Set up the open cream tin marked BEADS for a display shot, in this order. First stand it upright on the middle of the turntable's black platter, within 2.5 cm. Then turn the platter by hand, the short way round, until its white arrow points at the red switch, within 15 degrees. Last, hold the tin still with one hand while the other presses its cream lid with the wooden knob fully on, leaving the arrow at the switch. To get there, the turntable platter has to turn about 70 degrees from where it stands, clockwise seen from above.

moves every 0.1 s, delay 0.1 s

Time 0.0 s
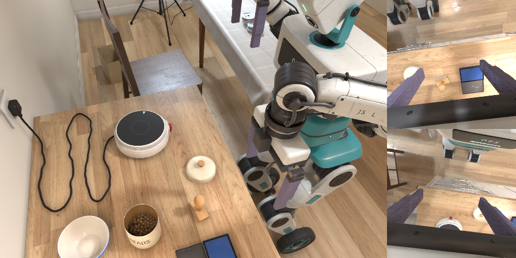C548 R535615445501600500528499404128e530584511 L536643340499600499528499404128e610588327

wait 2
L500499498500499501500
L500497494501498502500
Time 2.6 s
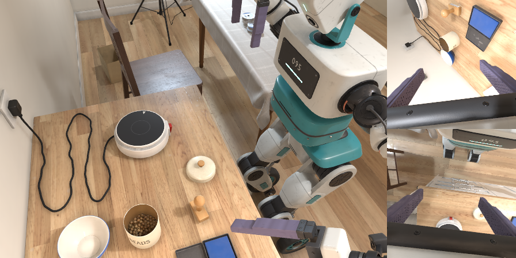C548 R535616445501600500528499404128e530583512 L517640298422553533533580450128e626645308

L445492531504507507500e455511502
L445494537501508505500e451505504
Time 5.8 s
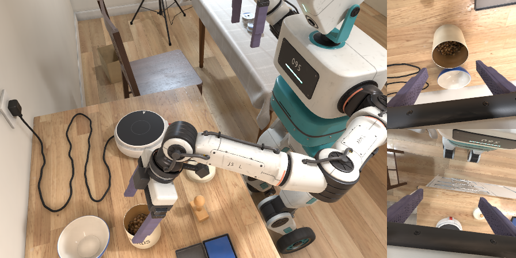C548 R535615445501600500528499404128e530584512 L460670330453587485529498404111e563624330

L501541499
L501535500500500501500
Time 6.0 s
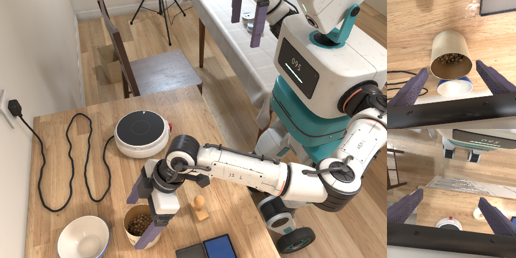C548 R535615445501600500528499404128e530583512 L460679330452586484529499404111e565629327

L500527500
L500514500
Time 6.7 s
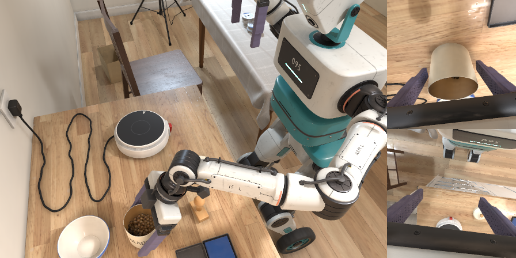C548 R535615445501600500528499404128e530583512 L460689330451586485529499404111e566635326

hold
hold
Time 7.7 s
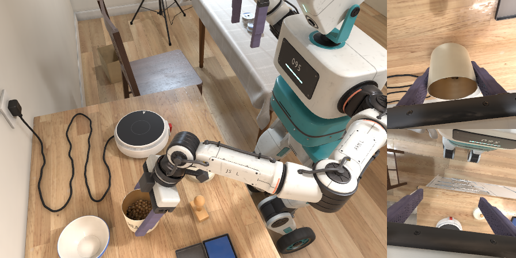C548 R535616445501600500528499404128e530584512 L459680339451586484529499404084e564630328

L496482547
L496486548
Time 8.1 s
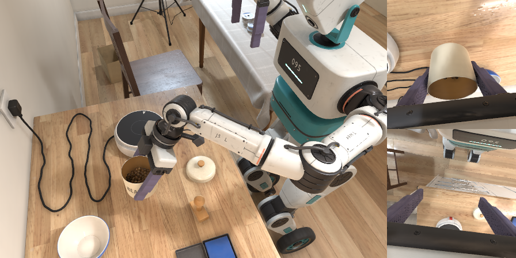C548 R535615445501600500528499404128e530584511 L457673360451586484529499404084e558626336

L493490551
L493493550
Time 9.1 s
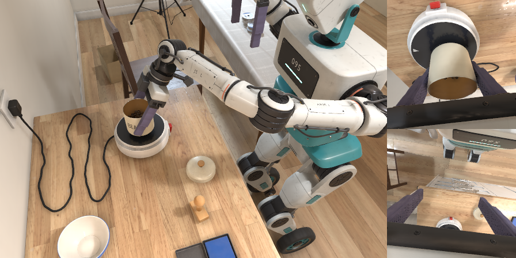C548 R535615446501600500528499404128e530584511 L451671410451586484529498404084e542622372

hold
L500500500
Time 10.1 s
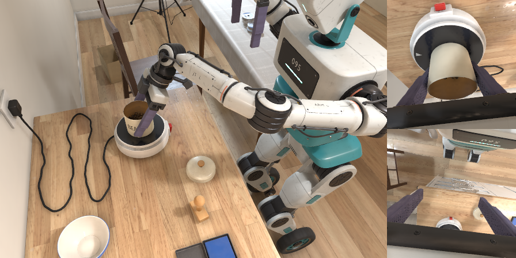C548 R535615445501600500528499404128e530583512 L451674411451586484528499404084e541623373

hold
hold
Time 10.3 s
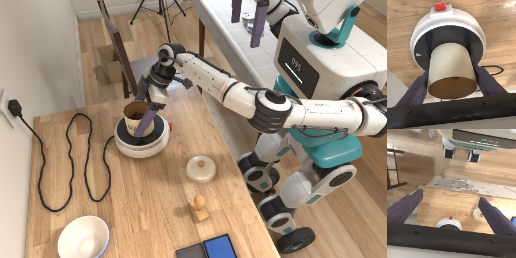C548 R535615445501600500528499404128e530583512 L451674411451586484528499404085e541623373

hold
L500501500
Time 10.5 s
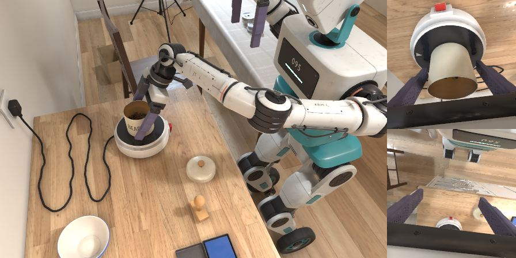C548 R535615445501600500528499404128e530583512 L451674412451586484528499404111e541623373

L500506500
L500510500
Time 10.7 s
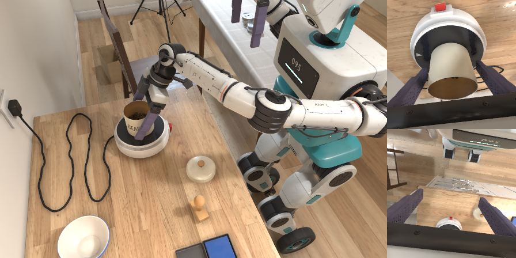C548 R535615445501600500528499404128e530583512 L451675412451586484528499404111e541623373

L500508500
hold
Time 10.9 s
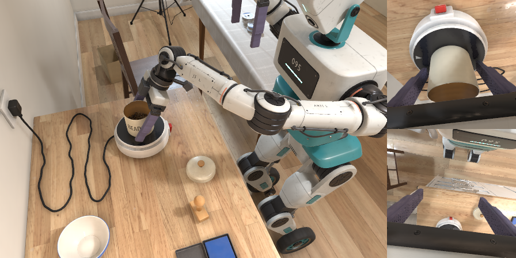C548 R535615445501600500528499404128e530583512 L451677412451586484528499404111e541625373

hold
hold
L500502500
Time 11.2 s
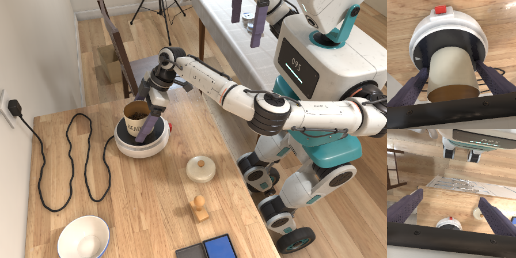C548 R535615445501600500528499404128e530583512 L451677412451586484528499404111e541625373

L500504500
L500506500500502500500
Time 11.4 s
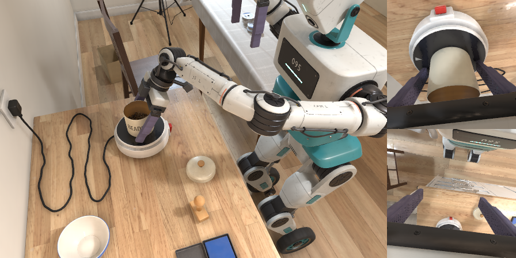C548 R535615445501600500528499404128e530583512 L451678412451586484528499404111e541625373

L500506501500506499500
L500506502500510499500
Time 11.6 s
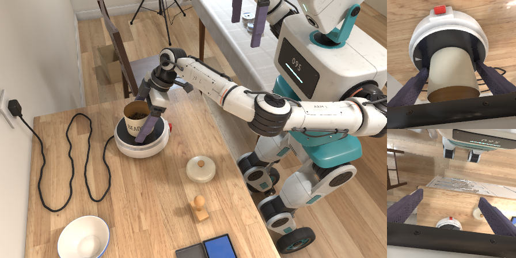C548 R535615445501600500528499404128e530583512 L451678412450585485526499403111e541625372

L500505502500512499500
L500505502500514499500
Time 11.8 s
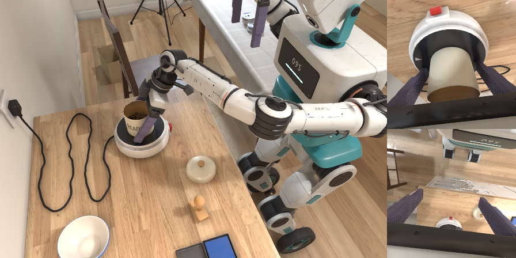C548 R535615445501600500528499404128e530583512 L451678412449585490518499402111e541626370

L500504502500515499500
L500504503500515499500
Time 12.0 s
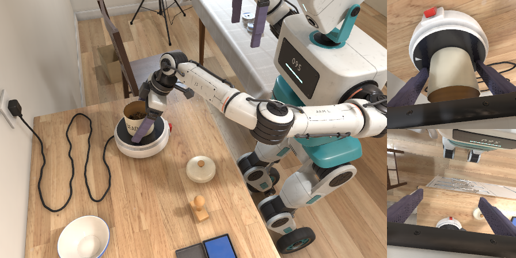C548 R535615445501600500528499404128e530583512 L450678413448585495508499400111e542626367

L500504503500516499500
L501504503500517499500
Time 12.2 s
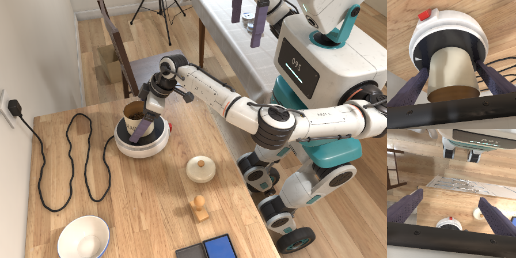C548 R535615445501600500528499404128e530584512 L450678413448586501496499400111e542627365

L501504503500517499500
L501504503500517500500
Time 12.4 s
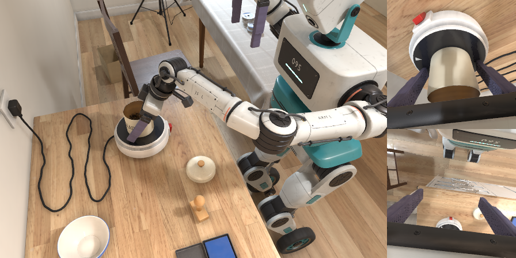C548 R535615445501600500528499404128e530584512 L451678414449586508484499401111e543628362

L501504503500518500500
L501504503500518499500
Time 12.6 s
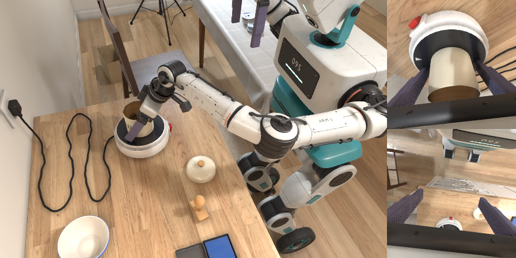C548 R535615445501600500528499404128e530583512 L451678414450585514471499404111e543630360

L501504503500518499500
L501504503500517499500
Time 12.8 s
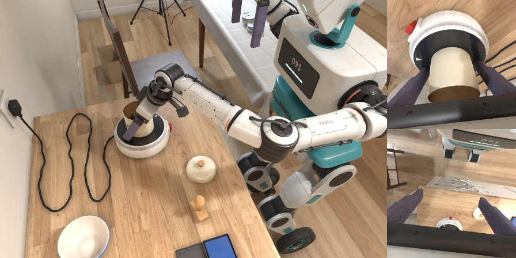C548 R535615445501600500528499404128e530583512 L451678415453586521458499409111e544631359

L501504503500517500500
L501504503500516500500
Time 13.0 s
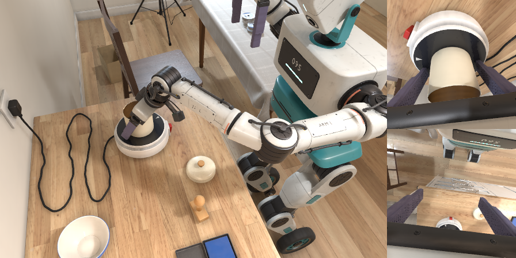C548 R535615445501600500528499404128e530583512 L451678415456586527447499415111e543633359

L502504502500516499500
L502504502499515499500
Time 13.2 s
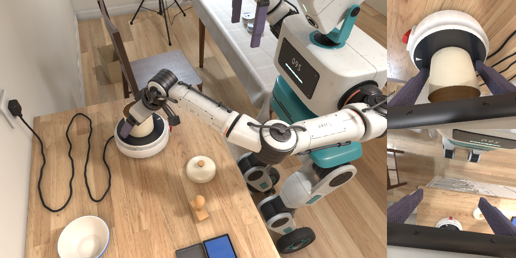C548 R535615445501600500528499404128e530583512 L452678416459585532437499422111e543634359

L501504502499513500500
L501504502500512500500
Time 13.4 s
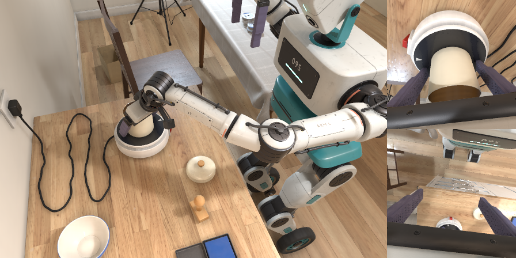C548 R535615445501600500528499404128e530583512 L452678416463586536429499430111e543635360

L502504501500512500500
L501504501499509500500
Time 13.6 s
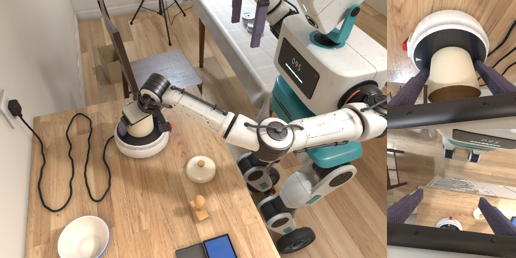C548 R535615445501600500528499404128e530583512 L452678416466585539423499436111e542635362

hold
hold
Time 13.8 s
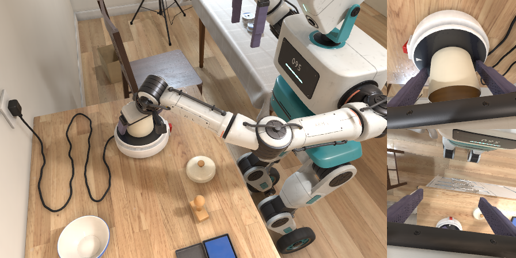C548 R535615445501600500528499404128e530583512 L453678417468585541420499441111e542635363

L500504500
hold
R493505499499499502500e501500504 L500495500
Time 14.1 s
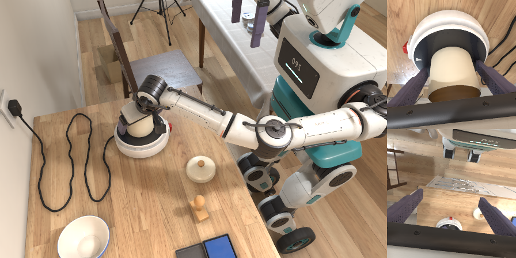C548 R535615445501600500528499404128e530583512 L453678417468586541420499441111e542635363

R481514497498496506500e504499510 L500480501
R472522496497493510500e506499517 L499462501500500500500
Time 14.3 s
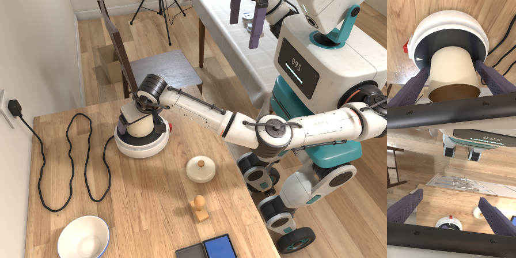C548 R532617445499600499530499405128e530584512 L453676416469586541420499441111e542635364

R467524496495492512500e505501520 L500452500500499500500
R467524496494491513500e500507521 L504452494499498500500
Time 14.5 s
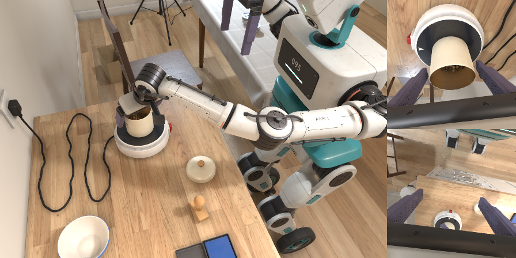C548 R526622444491600496535500406128e531583515 L452666417469586541420499441111e542630366

R469523494494490514500e495512519 L510457486499497499500
R470521493493490514497e493514519 L517470474499496499500
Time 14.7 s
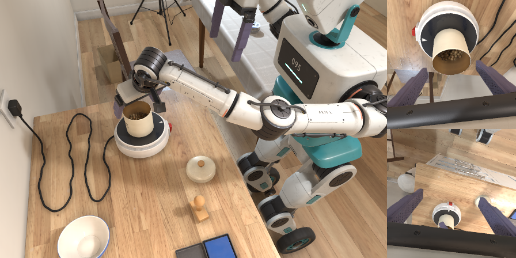C548 R519628443482598491542499409128e531585520 L454656415468586540421499439111e542624368

R471519493492491514507 L524490465499495499500
R471518494492491513500 L529508462498494498493
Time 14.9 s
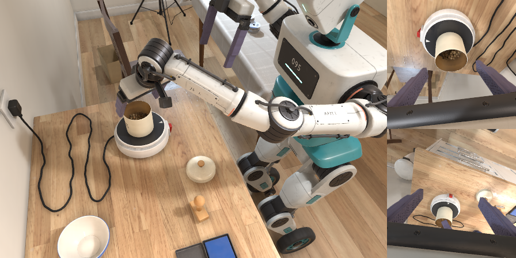C548 R512632442472595484549499413128e530588524 L458650409467587538423498436111e544621364

R472517494492491513500 L531517464498494498500
R473517495492491512500 L534520467499494498475e527513451
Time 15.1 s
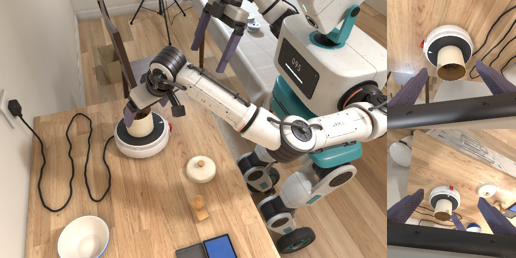C548 R506636440465590476555499416125e528592529 L464653400466587535426498433111e548623352

R475516494491490512500 L538521469499495498500
R476516494490490512497 L542522474499495497472
